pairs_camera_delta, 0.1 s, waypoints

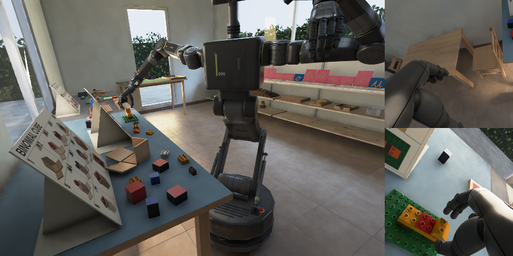R -479 -156 1457, 5 94 33, -90 19 -40, 46, tips 16 16 124, 24 77 126, 6 78 125, -10 40 65, -21 39 59. L 350 -215 573, 6 94 34, 46 -33 83, 96, tips 15 12 123, 21 -106 124, 4 -106 125, -13 -107 122, -28 -104 102. Base. Camera 1146, -6 -94 -34

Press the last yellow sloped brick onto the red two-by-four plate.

R: position x=+29 y=-3 z=-54 rotation rx=-0.2 ry=-5.1 rz=-1.9 grip=-1 thumb thumb_x=+0 thumb_y=+0 thumb_z=+0 index index_x=+0 index_y=+0 index_z=+0 middle middle_x=+0 middle_y=+0 middle_z=+0 ring ring_x=+0 ring_y=+1 ring_z=+1 little little_x=+1 little_y=+0 little_z=-1 | L: position x=+0 y=+1 z=+0 rotation rx=+0.4 ry=+0.0 rz=+0.0 | base forward=+0 left=+0 turn_left=+0.0
